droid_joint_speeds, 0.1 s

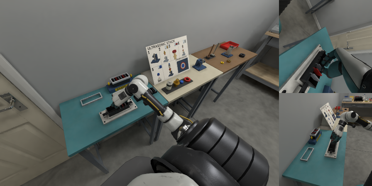R joints 7 30 116 62 -82 -77, 462 -245 84, 48 -2 -88, 5 100 1, 7, tips 15 36 124, 24 58 125, 6 57 125, -10 42 56, -22 42 51. Torso joints 430. Base. Head -41 47. Camera 52 -57 653, 51 -45 -73, -66 -75 0

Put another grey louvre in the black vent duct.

[-0.12, 0.87, -0.13, 0.71, 0.54, 0.03, 0.91, 0.000, 0.000, 0.000, -0.001, 0.010, 0.000, 0.000, 0.010, 0.000, 0.001, -0.006, 0.021, -0.005, -0.006, 0.022, 0.000, 0.000, 0.000, 0.00, 0.00, 0.00]
